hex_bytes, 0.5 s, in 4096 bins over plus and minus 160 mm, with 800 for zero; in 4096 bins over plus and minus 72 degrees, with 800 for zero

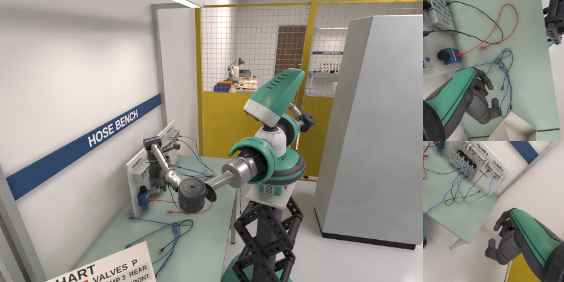R 281 506 1605, 0 100 0, -100 0 8, 10, tips 18 29 106, 17 65 108, 7 44 74, -10 41 66, -21 39 59. L -212 626 879, 21 69 -70, 9 -72 -68, 11, tips 17 -29 107, 18 -65 108, 6 -43 74, -10 -40 66, -22 -39 59. Base. Camera 886, 0 40 92, 100 1 0

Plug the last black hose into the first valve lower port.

800800800800800800E368008008008008008008008008008008008008008008007B480B993787668AEEE31800800800800800800800800800800800800800800800800800800
